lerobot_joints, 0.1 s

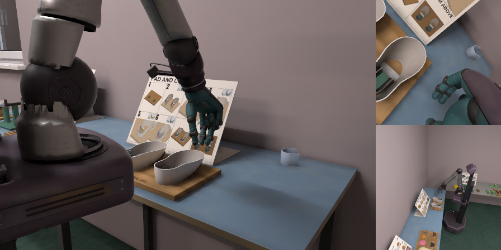R joints 8 13 20 131 -31 16 15, 404 51 931, -18 -23 -96, 92 31 -25, 32, tips 15 24 124, 23 70 126, 7 71 126, -10 40 66, -22 39 60. Torso joints 680. Base. Camera -88 -525 1160, 60 76 -24, 79 -62 0
{"j1.pos": 8.5, "j2.pos": 12.6, "j3.pos": 19.6, "j4.pos": 130.5, "j5.pos": -30.7, "j6.pos": 15.8, "j7.pos": 15.5, "grip.pos": 33, "thumb_x.pos": 14.9, "thumb_y.pos": 23.8, "thumb_z.pos": 124.4, "index_x.pos": 23.3, "index_y.pos": 70.3, "index_z.pos": 125.5, "middle_x.pos": 6.5, "middle_y.pos": 70.6, "middle_z.pos": 125.8, "ring_x.pos": -10.2, "ring_y.pos": 40.1, "ring_z.pos": 65.7, "little_x.pos": -21.6, "little_y.pos": 39.1, "little_z.pos": 59.6, "t1.pos": 679.7, "forward.pos": 0.0, "left.pos": 0.0, "turn_left.pos": 0.0}

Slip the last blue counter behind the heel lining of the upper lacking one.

{"j1.pos": 10.9, "j2.pos": 23.0, "j3.pos": 20.9, "j4.pos": 115.7, "j5.pos": -31.3, "j6.pos": 19.2, "j7.pos": 7.6, "grip.pos": 44, "thumb_x.pos": 14.9, "thumb_y.pos": 19.8, "thumb_z.pos": 124.4, "index_x.pos": 23.3, "index_y.pos": 73.3, "index_z.pos": 125.5, "middle_x.pos": 6.5, "middle_y.pos": 73.6, "middle_z.pos": 125.8, "ring_x.pos": -10.3, "ring_y.pos": 40.0, "ring_z.pos": 65.7, "little_x.pos": -21.4, "little_y.pos": 39.1, "little_z.pos": 59.7, "t1.pos": 679.7, "forward.pos": 0.0, "left.pos": 0.0, "turn_left.pos": 0.0}
